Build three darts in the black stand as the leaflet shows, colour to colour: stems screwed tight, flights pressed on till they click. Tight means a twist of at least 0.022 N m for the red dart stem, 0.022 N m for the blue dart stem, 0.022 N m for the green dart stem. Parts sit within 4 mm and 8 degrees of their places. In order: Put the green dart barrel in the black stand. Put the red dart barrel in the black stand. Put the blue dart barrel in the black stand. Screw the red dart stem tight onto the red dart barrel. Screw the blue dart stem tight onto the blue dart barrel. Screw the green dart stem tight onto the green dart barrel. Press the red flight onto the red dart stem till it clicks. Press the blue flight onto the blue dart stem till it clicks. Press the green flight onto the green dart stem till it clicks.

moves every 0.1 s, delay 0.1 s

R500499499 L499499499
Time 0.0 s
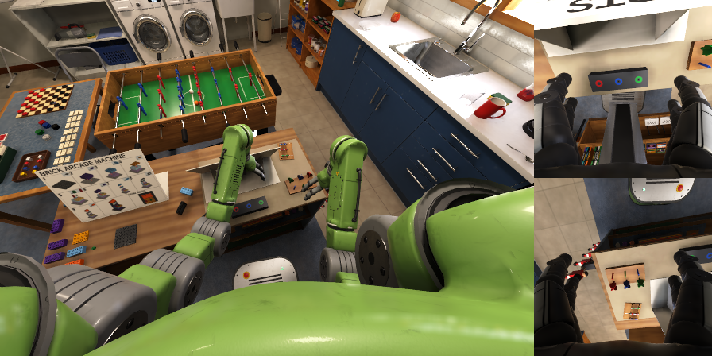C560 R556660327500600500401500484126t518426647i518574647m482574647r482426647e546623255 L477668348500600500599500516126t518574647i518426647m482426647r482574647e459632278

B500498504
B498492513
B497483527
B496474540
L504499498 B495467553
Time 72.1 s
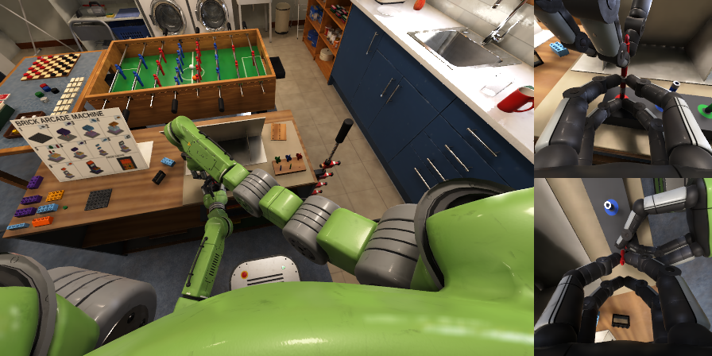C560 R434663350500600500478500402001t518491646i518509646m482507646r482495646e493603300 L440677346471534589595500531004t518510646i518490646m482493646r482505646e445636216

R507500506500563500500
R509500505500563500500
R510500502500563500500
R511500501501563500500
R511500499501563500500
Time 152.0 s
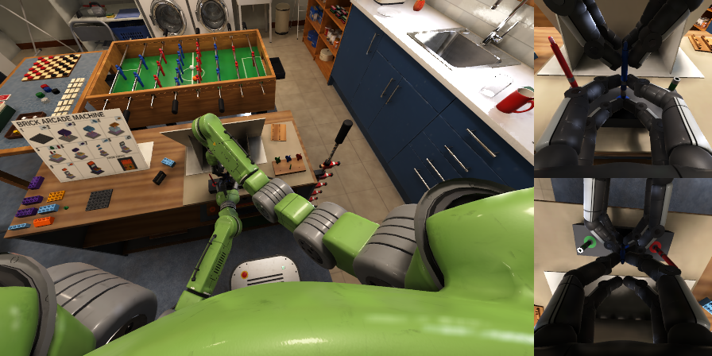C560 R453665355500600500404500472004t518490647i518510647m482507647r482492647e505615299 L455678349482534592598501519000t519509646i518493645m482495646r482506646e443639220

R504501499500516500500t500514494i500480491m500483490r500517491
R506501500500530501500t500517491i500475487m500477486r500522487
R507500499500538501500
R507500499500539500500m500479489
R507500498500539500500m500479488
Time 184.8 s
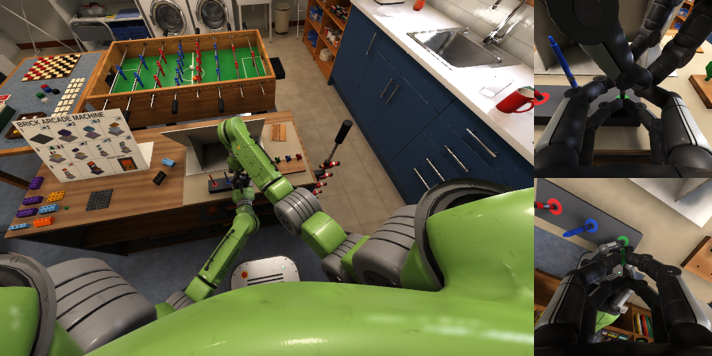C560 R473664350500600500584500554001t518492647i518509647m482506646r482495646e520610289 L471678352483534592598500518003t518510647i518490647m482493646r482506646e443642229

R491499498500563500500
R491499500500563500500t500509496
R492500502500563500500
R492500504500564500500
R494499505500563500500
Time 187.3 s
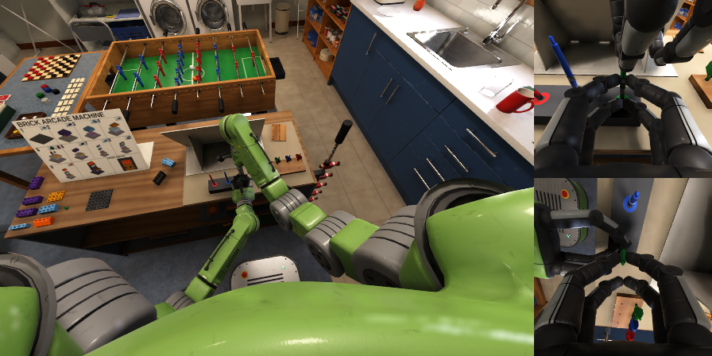C560 R474664356500600500461500592005t518490647i518511647m482508646r482493646e517625295 L471678352483535592598500518003t518509647i518490647m482493646r482506646e443642228

R496499505500449500500t500494500i500505500m500505500r500494500
R494499505500440500500t500495499i500503499m500505500r500494500
R492499504500438500500t500497500m500505501
R491499502500438500500i500501500r500497501
R491499500501439500500
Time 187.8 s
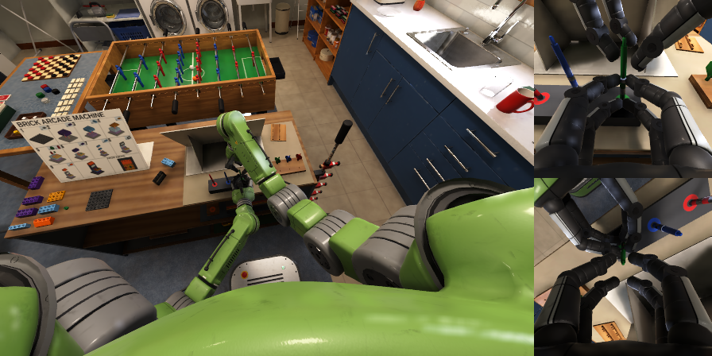C560 R471664358500600500403500523014t518485647i518515646m482513646r482487646e515621297 L471678351483534592598500518003t518509647i518490647m482493646r482506646e443642228

R492499497501438500500m500501500
R492499495500438500500r500499500
R493499493500439500500
R495499493500439500500
R496499491500438500500e500492495 Le500501501
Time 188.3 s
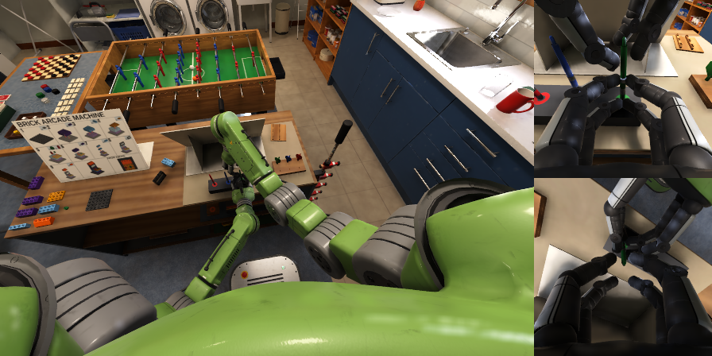C560 R467664357500600500435500424014t518485647i518515647m482515646r482485647e513618297 L471678351483534592598500518003t518509647i518490647m482493646r482506646e443642228

R497499490500438500500
R500499490500439500500
R502499490500439500500
R504499491500438500500
R506500491500438500500
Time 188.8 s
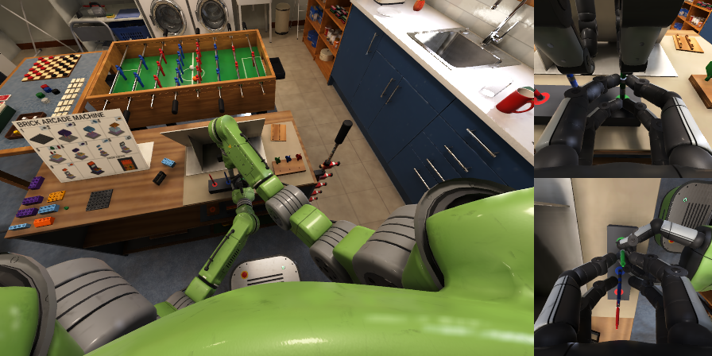C560 R466664352500600500538500408014t518485647i518515647m482515646r482485647e514615294 L471679352483534592598500518003t518509647i518490647m482493646r482506646e443642228

R507500493500438500500
R508499494500438500500
R509499496500439500500
R510499498500439500500
R510499500500439500500
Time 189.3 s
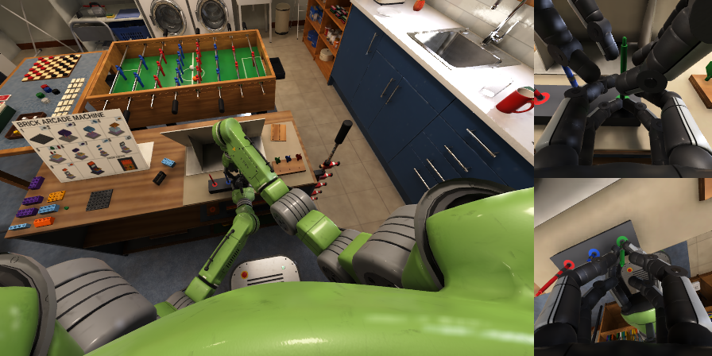C560 R470664350500600500600500492014t518485647i518515647m482515646r482485647e517613290 L471679352483534592598500518003t518509647i518490647m482493646r482506646e443642228

R510499502500438500500
R509500504500439500500
R507500505500443500500
R504499503500463500500
R502499501501484500500
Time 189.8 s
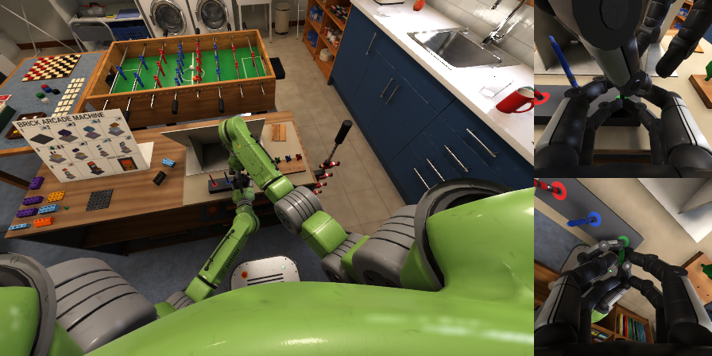C560 R474664352500600500558500582014t518485647i518515647m482515646r482485647e520609290 L471679352483534592598500518003t518509647i518490647m482493646r482506646e443642228

hold
hold
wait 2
R500499499 Lt500495498i500509496
R500498499499500500500t500504500i500497500m500498500r500503500
Rt500506500i500494500m500495500r500505500
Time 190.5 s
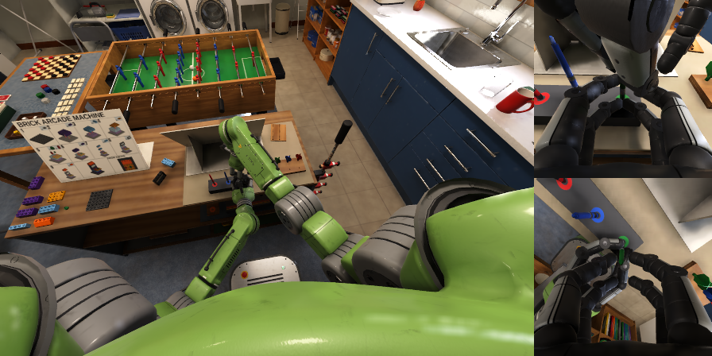C560 R474664352500600500552500585014t518485647i518515647m482515646r482485647e520609290 L471679352483534592598500518003t518509647i518490647m482493646r482506646e443642228

Rt500506500r500505500
Rt500506500i500494500m500495500r500505500
Rt500501499i500494500m500495500r500505500
Ri500499499m500495500r500505500
R500500499500504500500m500495500r500505500
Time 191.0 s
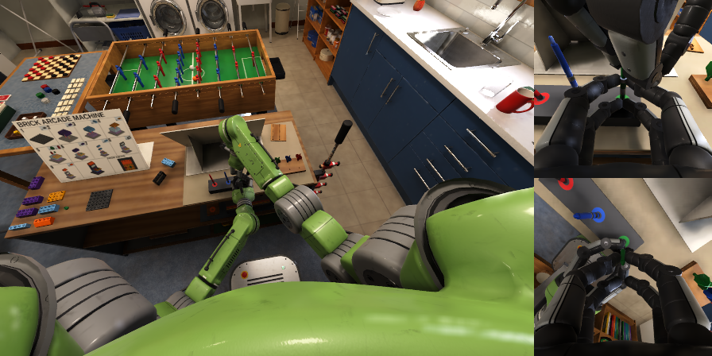C560 R474664352500600500552500585003t518491648i518510648m482509647r482491647e520608290 L471679352483534592598500518003t518510647i518490647m482493646r482506646e443642228

R497500496500525500500t500507498i500494497m500496498r500504498
R495499494500548500500t500511496i500488495m500492495r500509495
R493499494500561499500t500511496i500486495m500490494r500510494
R492499495500563499500
R491500497500563500500
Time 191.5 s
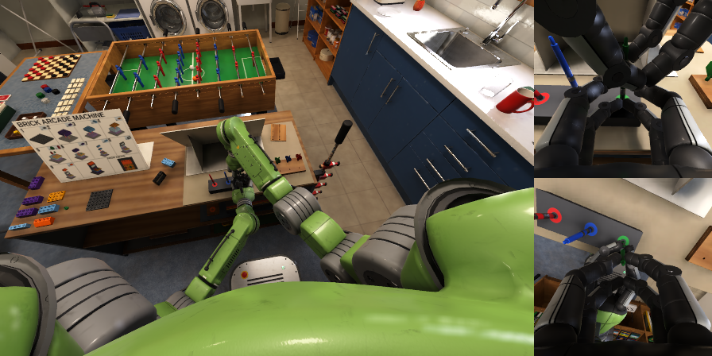C560 R472664350500600499590500545001t518492647i518509647m482506646r482494646e519611290 L471679352483534592598500518003t518510647i518490647m482493646r482506646e443642228

R491500499501563500500i500486494
R491500502500563500500
R492500504500563500500
R494500506500563500500
R495500507500563500500
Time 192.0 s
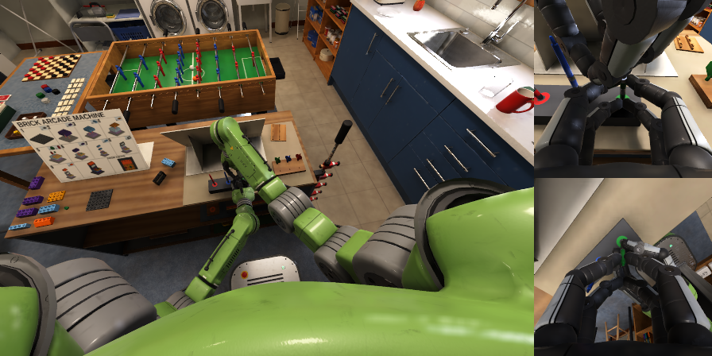C560 R467664351500600499579500439001t518492647i518509647m482506645r482494646e516615292 L471679352483535592598500518003t518510647i518490647m482493646r482506646e443642229

R497499507500563500500
R499500508500563500500
R501500509500564500500
R503499509500564500500
R505499507500563500500
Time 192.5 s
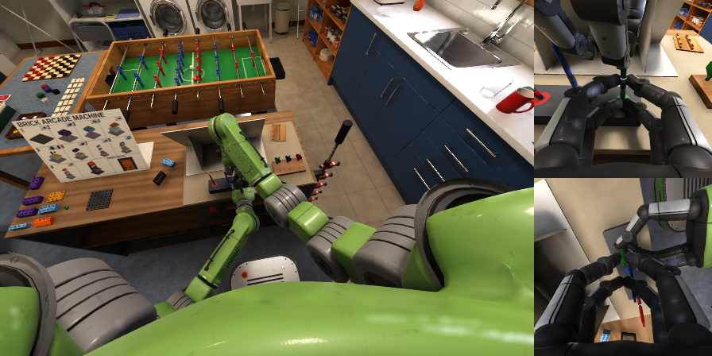C560 R466664355500600499479499402001t518492647i518509647m482506645r482494646e513616296 L471679352483535592598500518003t518509647i518490647m482493646r482506646e443642228

R507500506501563500500
R509500504500563500500
R510500503500563500500
R510500501500563500500
R510500499500563499500
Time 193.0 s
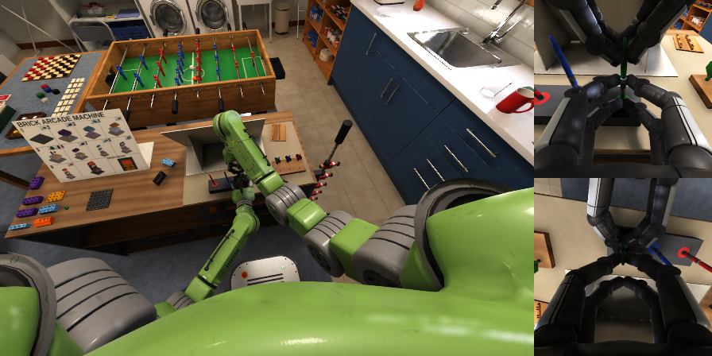C560 R469664358500600500403500476001t518492647i518509647m482506645r482494646e514619298 L471679352483534592598500518003t518510647i518490647m482493646r482506646e443642228

R509500497500563500500
R509499495500563500500
R508500493500563500500
R506500492500559500500t500507497i500490496m500493497r500507497
R504500494500539500500t500502499i500496499m500498499r500502499
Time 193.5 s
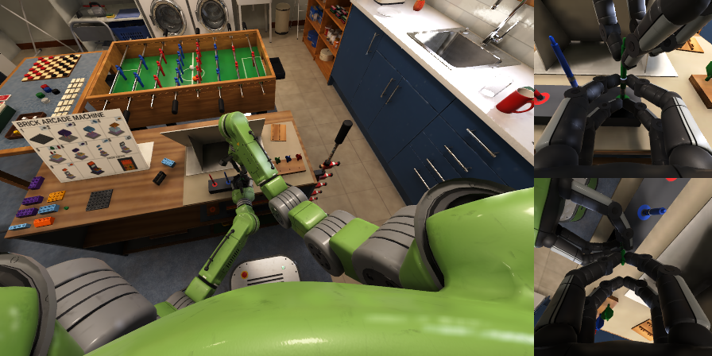C560 R474664357500600500436500577001t518492647i518509647m482506645r482494646e517623296 L471679352483535592598500518003t518510647i518490647m482493646r482506646e443642228

R502500497t500499500i500501500m500501500r500499500
R500500500500496499500t500499500m500501500r500499500
R499500502500483499500t500499500i500502500m500502500r500498500
R497499504500465500500t500498500i500503500m500502500r500498500
R495499505500449501500t500495500i500506500m500505500r500494500
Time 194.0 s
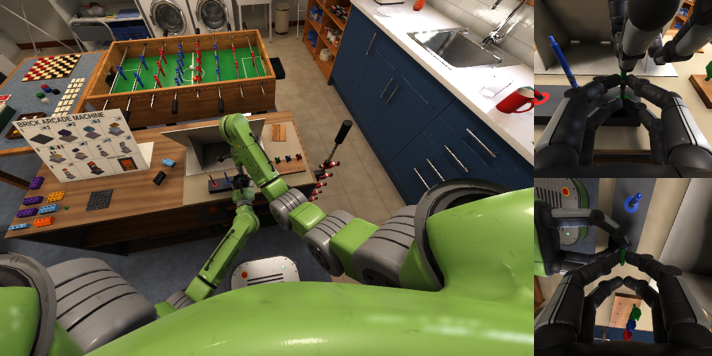C560 R474665356501600500457500590005t518490647i518510647m482508646r482492646e517624296 L471679352483535592598500518003t518510647i518490647m482493646r482506646e443642228

R494499505500440500500t500495499i500504499m500506500
R493499504500439500500t500497499r500495500
R491498502500438500500m500503501
R491498500500438501500m500502501r500498501
R491499497500438501500
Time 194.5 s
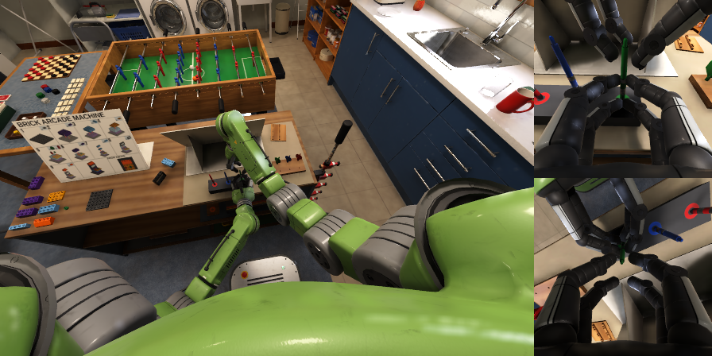C560 R471664358500600500401500512014t518485646i518515646m482514646r482486646e514620298 L471679351483534592598500518003t518510647i518490647m482493646r482506646e443642228

R492499495500439501500
R493499494501438500500
R495499493501439500500
R496500491500439500500
R498499490500438500500
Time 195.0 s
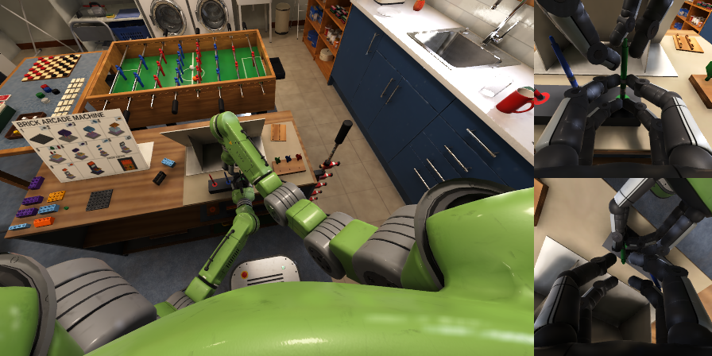C560 R467664356500600500444500417014t518485646i518515646m482515647r482485647e513617297 L471679351483534592598500518003t518510647i518490647m482493646r482506646e443642228

R500500489500438500500
R502499490500439500500
R504499491500439500500
R506499491500438500500
R507499492500438500500
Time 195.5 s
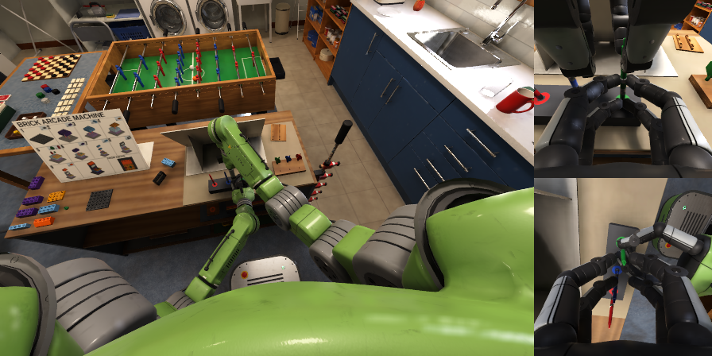C560 R466664352500600500548500412014t518485646i518515646m482515647r482485647e514616293 L471679351483534592598500518003t518510647i518490647m482493646r482506646e443642228

R508499494500438500500e507491494 Le500501500
R509499497499438500500
R510499498499439500500
R510500500500439501500
R510500502500438501500
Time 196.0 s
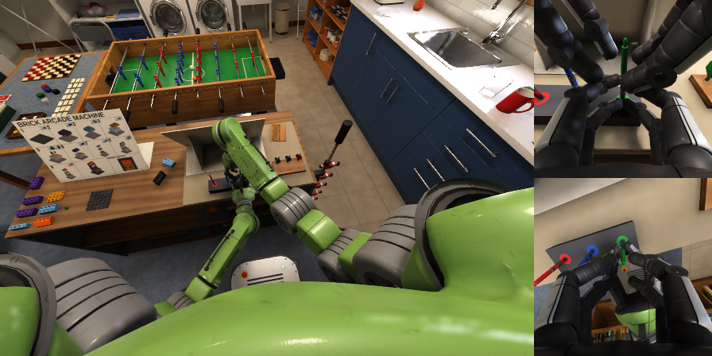C560 R470664350500600499600500502014t518485646i518515646m482515647r482485647e518612290 L471679352483534592598500518003t518510647i518490647m482493646r482506646e443642228

R508499504500439500500
R507499505500444500500
R505500503500463500500
R502499501500484500500
hold
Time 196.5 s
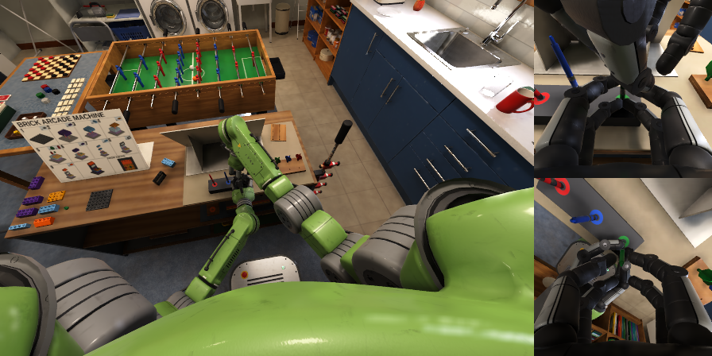C560 R474664351500600499555501583014t518485646i518515646m482515647r482485647e520609290 L471679352483534592598500518003t518510647i518490647m482493646r482506646e443642228

hold
hold
R501500498501500500500
R502500498t500502500i500498500m500497500r500504500
Rt500504500i500496500m500495500r500506500
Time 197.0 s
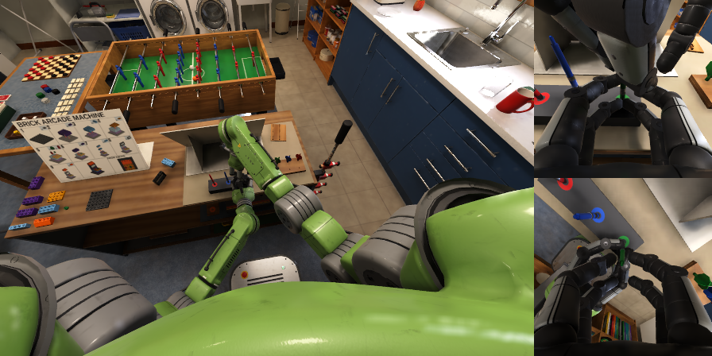C560 R474664351500600500553500585014t518485646i518515646m482515647r482485647e520609290 L471679352483534592598500518003t518510647i518490647m482493646r482506646e443642228

Rm500495500
Rt500504501i500496501m500495500r500506500
Rt500504501i500496501m500495500r500506500
Rt500505500i500495500m500495500
R500500499500504501500t500501500i500494500m500495500
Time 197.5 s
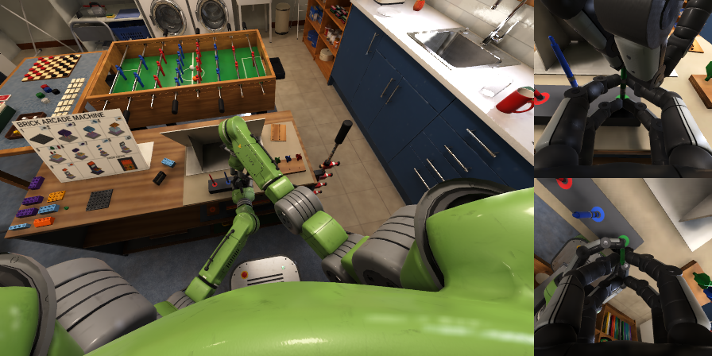C560 R474664351500600500553500585004t518490647i518510647m482508647r482493647e520609290 L471679352483534592598500518003t518510647i518491647m482493646r482506646e443642228

R498500496500525501500t500504498i500494497m500495498r500505497
R495500494500548500500t500508496i500489495m500491495r500510495
R493500493500560500500t501510495i500488493m500489493r500513493
R492499495500563500500i500488494m500489494
R491499498500563500500t500510496m500489495
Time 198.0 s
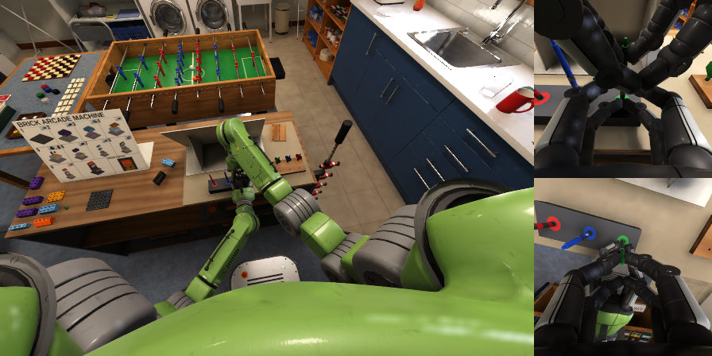C560 R472664350500600500594500534001t518491647i518508647m482506646r482495646e519612289 L471679352483535592598500518003t518510647i518491647m482493646r482506646e443642228

R491499500500563500500t500509496
R491499502500563500500
R492499503500563500500
R493499505500563501500
R495499507500563501500
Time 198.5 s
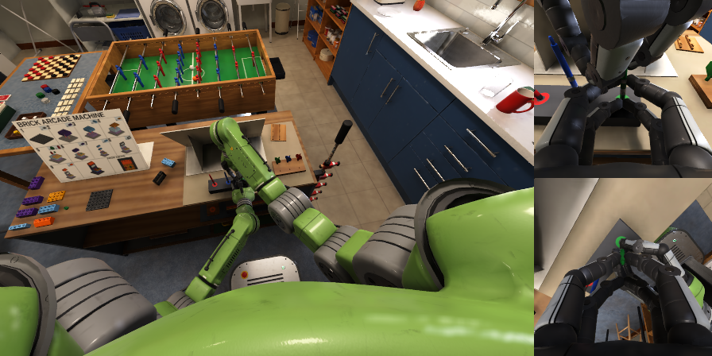C560 R467664351500600500572500430001t518491647i518509647m482506646r482495646e516615291 L471679352483535592598500518003t518510647i518491647m482493646r482506646e443642228

R497499508500564500500
R499499509500564500500
R502500509500563500500
R504499508500563500500
R505499507500563500500
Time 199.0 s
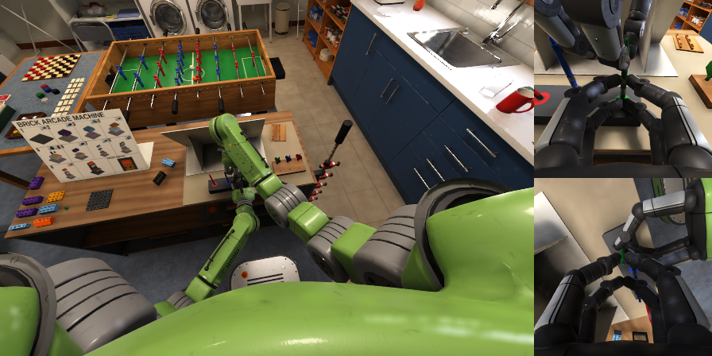C560 R466664355500600500468500405001t518492646i518509647m482506646r482495646e514617295 L471679351483535592598500518003t518510647i518491647m482493646r482506646e443642228

R507500506500563500500
R508499505500563500500
R509499503500563500500
R510499501500563500500
R510500498500563500500
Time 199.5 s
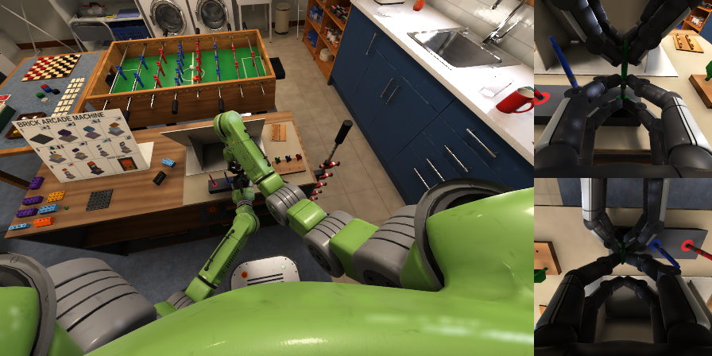C560 R470664358500600500401500488001t518492646i518509647m482506646r482495646e514619297 L471679351483534592598500518003t518510647i518491647m482493646r482506646e443642228

R510500496500563500500
R509499495500563500500
R508500493500563500500 Lt500494498i501507497
R506500492500559500500t500507497i500490496m500491496r500509496
R504499494500539500500t500502499i500497499m500497499r500503499
